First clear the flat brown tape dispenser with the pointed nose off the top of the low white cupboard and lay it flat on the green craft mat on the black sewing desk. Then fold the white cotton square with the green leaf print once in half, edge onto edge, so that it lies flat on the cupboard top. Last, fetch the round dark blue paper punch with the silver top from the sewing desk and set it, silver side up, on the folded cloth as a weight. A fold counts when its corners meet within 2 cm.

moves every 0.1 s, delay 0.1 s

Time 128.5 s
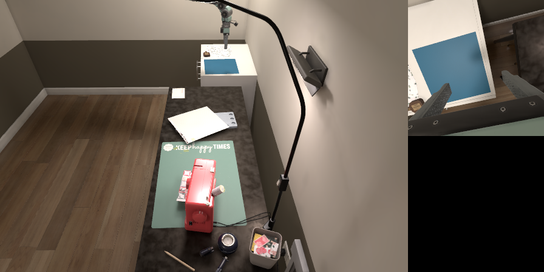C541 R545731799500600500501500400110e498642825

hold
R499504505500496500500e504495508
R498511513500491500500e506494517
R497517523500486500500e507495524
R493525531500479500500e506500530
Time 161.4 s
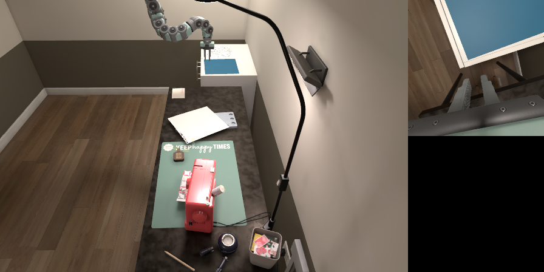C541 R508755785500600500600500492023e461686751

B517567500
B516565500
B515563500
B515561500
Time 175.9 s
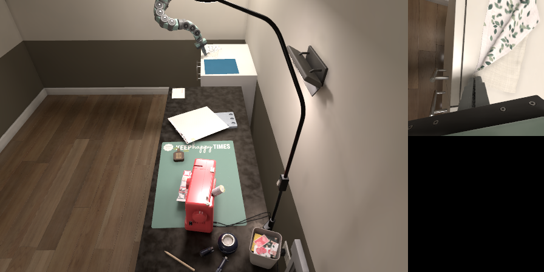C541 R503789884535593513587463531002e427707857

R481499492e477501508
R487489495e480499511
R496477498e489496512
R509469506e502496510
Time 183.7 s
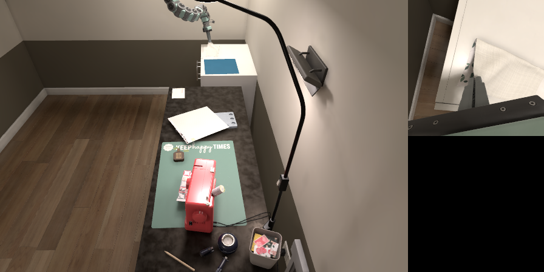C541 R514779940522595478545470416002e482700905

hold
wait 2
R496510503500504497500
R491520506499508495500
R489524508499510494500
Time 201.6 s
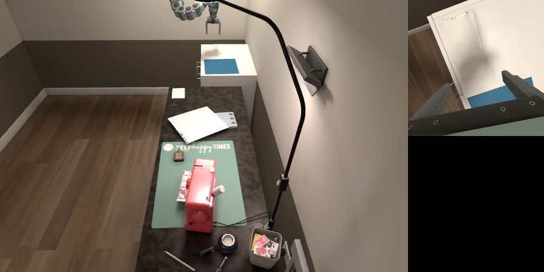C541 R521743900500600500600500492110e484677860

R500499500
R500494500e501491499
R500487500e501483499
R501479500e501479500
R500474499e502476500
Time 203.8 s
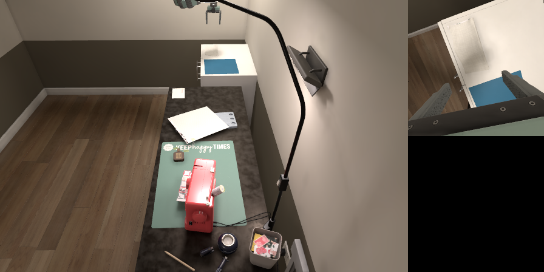C541 R521719898500600500600500492110e485652859

B499479500
B499474500
B500470500
B500465500
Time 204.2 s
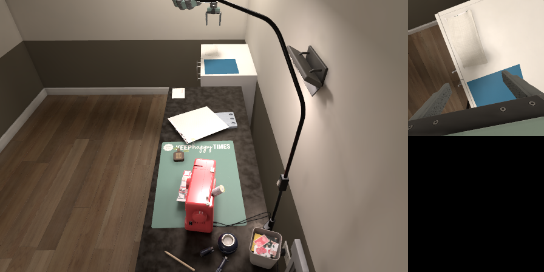C541 R521719888500600500600500492110e485652850

B500461500
B500457500
B500454500
B500450500
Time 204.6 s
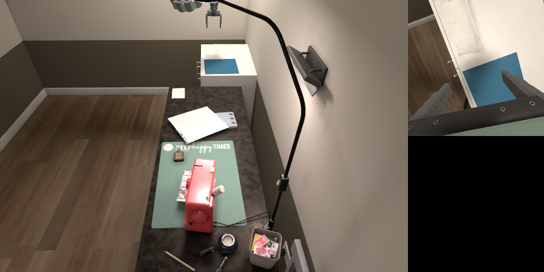C541 R521719870500600500600500492110e485652833

B499447500
B499443500
B500440500
B500437500
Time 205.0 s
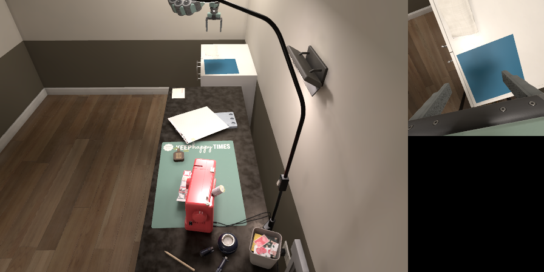C541 R521719846500600500600500492110e485652810

B500435500
B499433500
B499431500
B500429500
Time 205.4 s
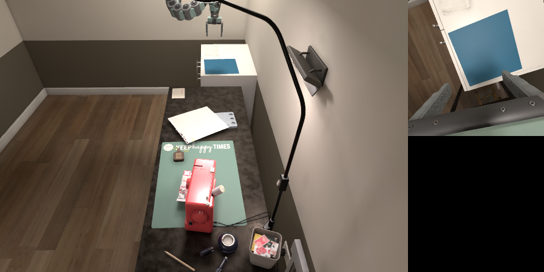C541 R522719818500600500600500492110e485652782

B500428500
B500427500
B499426500
B499426500
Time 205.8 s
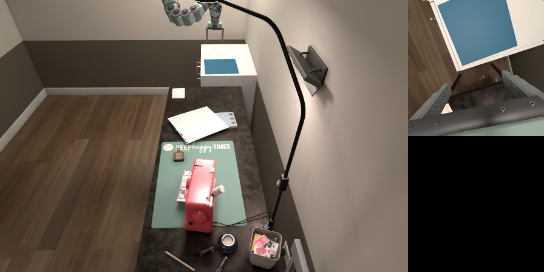C541 R522719786500600500600500492110e485652750

B500426500
B500426500
B500426500
B499427500
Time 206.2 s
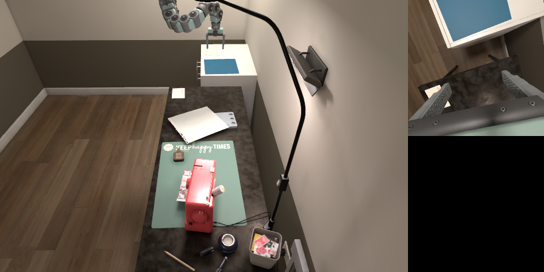C541 R522719753500600500600500492110e486652718

B499428500
B500430500
B500432500
B500434500
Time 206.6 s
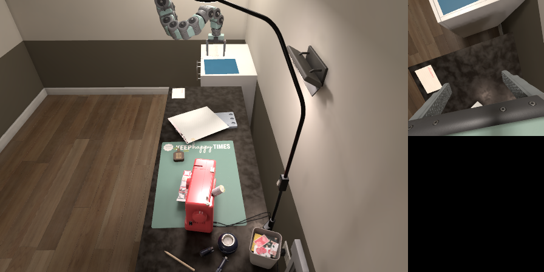C541 R522719722500600500600500492110e486652686

B499436500
B499439500
B500442500
B500445500
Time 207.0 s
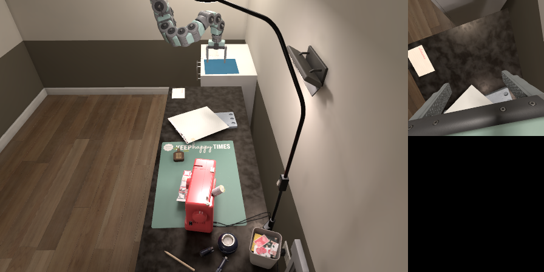C541 R522719694500600500600500492110e486652658

B500448500
B500452500
B500456500
B499459500
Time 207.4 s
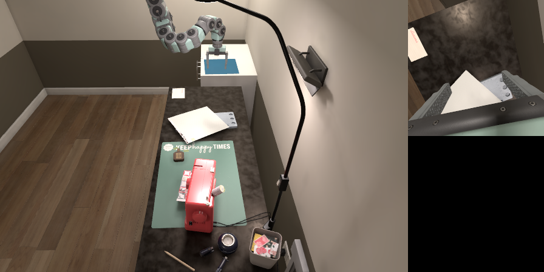C541 R523719672500600500600500492110e486652635

B499463500
B500468500
B500473500
B500477500
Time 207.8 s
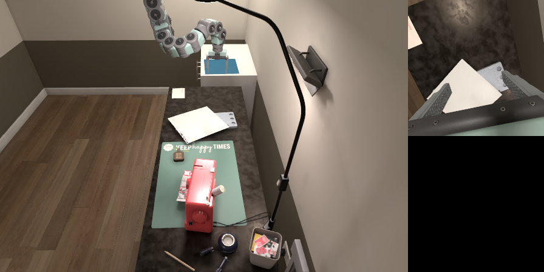C541 R523719656500600500600500492110e486652618

B500482500
B500487500
B500491500
hold
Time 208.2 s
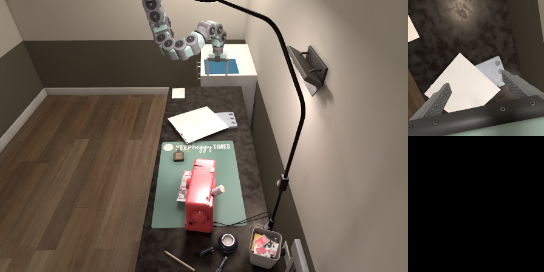C541 R523719649500600500600500492110e486652610

B500497500
B500495500
B500490500
R500500500 B500484500
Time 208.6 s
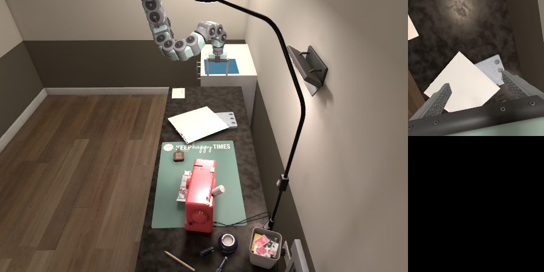C541 R523719647500600500600500492110e487652608

B500479500
B500474500
B500470500
B500466500
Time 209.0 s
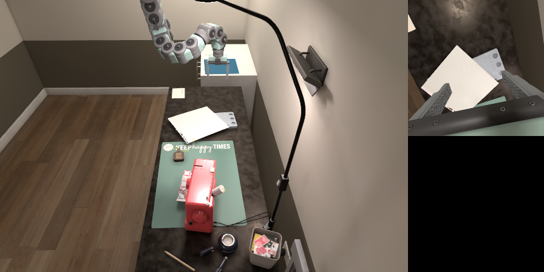C541 R523719637500600500600500492110e487652599

B500462500
B499458500
B499454500
B500450500
